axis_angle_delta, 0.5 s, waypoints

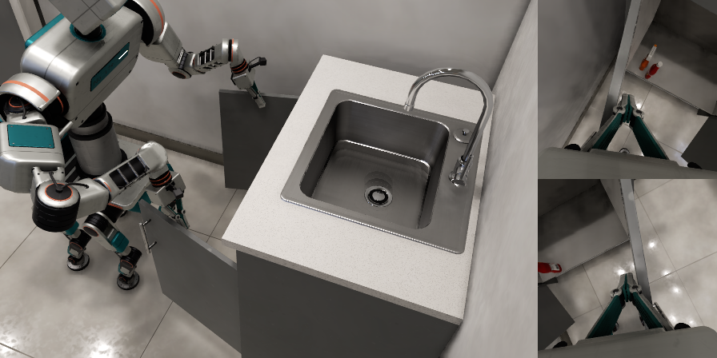R 526 -239 540, 33 -8 -94, -25 -97 -1, 0. L 532 408 538, 42 12 -90, 28 -96 0, 0. Camera 1108 -1067 1848, -23 63 -74, 93 36 2

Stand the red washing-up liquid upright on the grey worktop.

right position: -0.1 -6.7 -0.1; rotation: -0.02 0.04 -1.00 10.1
left position: -1.0 6.0 0.1; rotation: 0.17 0.04 0.98 1.1
